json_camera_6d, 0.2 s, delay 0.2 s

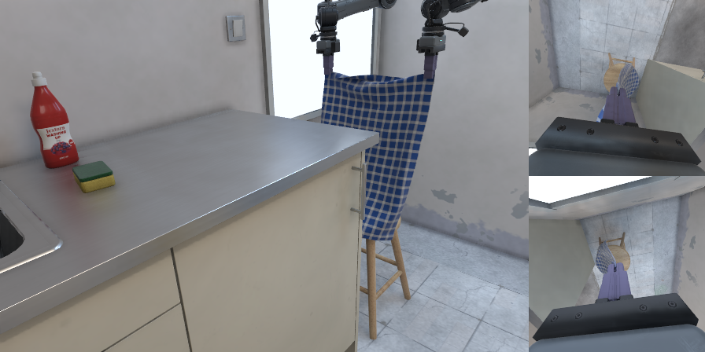R 263 -430 1527, 7 92 38, 71 -31 63, 3. L 552 -339 1245, 7 93 37, -71 31 -63, 2. Base. Camera 1203, -7 -92 -38
{"right": {"position": [0.263, -0.430, 1.527], "rotation": [-0.697, -0.227, 0.680, 0.714, -0.311, 0.628], "gripper": 0.003}, "left": {"position": [0.552, -0.339, 1.245], "rotation": [0.700, 0.222, -0.678, -0.711, 0.306, -0.633], "gripper": 0.002}, "base": [0.000, 0.000, 0.000]}

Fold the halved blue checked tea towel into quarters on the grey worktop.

{"right": {"position": [0.263, -0.430, 1.527], "rotation": [-0.698, -0.227, 0.679, 0.713, -0.312, 0.629], "gripper": 0.000}, "left": {"position": [0.553, -0.340, 1.245], "rotation": [0.701, 0.222, -0.677, -0.710, 0.307, -0.634], "gripper": 0.001}, "base": [0.000, 0.000, 0.000]}
